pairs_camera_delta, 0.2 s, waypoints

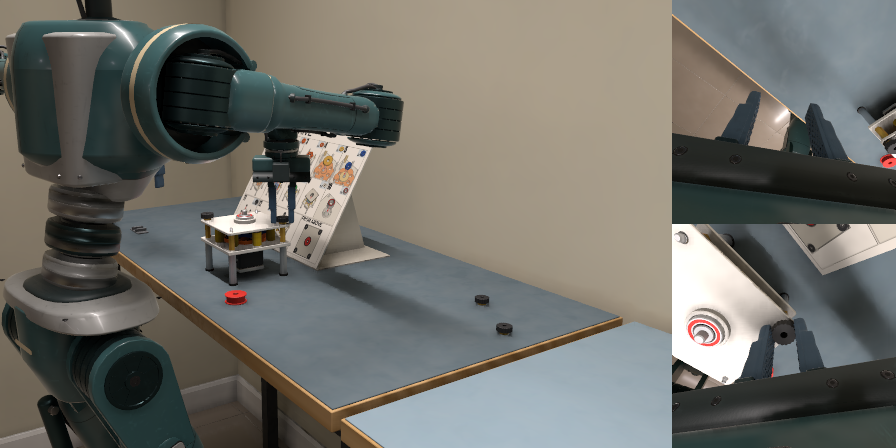R -106 -15 1442, 0 97 23, 100 -1 4, 23. L -412 -94 1593, 0 97 24, 89 11 -44, 50. Base. Camera 455, 0 -97 -24

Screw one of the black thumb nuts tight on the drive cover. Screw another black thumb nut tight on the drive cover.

R: position x=+0 y=+0 z=+0 rotation rx=+0.0 ry=+2.6 rz=+0.2 grip=-9 | base forward=+0 left=+0 turn_left=+0.0
